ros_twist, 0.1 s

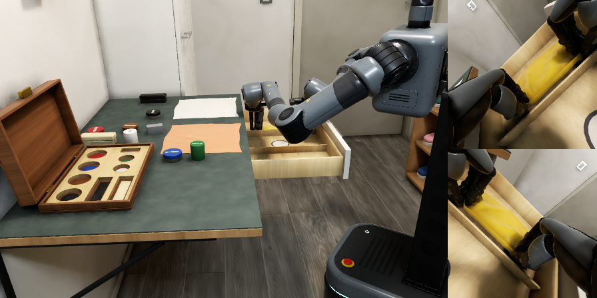R 462 -63 703, 3 -5 -100, 72 -69 6, 0, tips 17 35 122, 24 50 125, 6 48 123, -13 52 121. L 597 39 701, 3 -4 -100, -45 89 -5, 0, tips 15 -36 123, 24 -50 125, 6 -51 124, -13 -52 121. Base. Camera -193 1332 1296, 55 -73 -41, -81 -59 -4

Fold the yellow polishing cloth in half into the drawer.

right_twist: {linear: {x: -0.001, y: -0.007, z: 0.001}, angular: {x: 0.00, y: 0.00, z: 0.00}}
right_gripper: {position: 0.021}
right_thumb: {thumb_x: -0.001, thumb_y: -0.031, thumb_z: 0.007}
right_index: {index_x: 0.007, index_y: 0.044, index_z: 0.000}
right_middle: {middle_x: 0.000, middle_y: 0.026, middle_z: 0.000}
right_ring: {ring_x: 0.004, ring_y: -0.021, ring_z: -0.011}
left_twist: {linear: {x: 0.000, y: -0.007, z: 0.004}, angular: {x: 0.00, y: 0.00, z: 0.00}}
left_gripper: {position: 0.021}
left_thumb: {thumb_x: -0.002, thumb_y: 0.040, thumb_z: 0.006}
left_index: {index_x: 0.006, index_y: -0.037, index_z: 0.004}
left_middle: {middle_x: 0.000, middle_y: -0.028, middle_z: -0.005}
left_ring: {ring_x: 0.002, ring_y: 0.027, ring_z: -0.010}
cmd_vel: {linear: {x: 0.000, y: 0.000}, angular: {z: 0.00}}
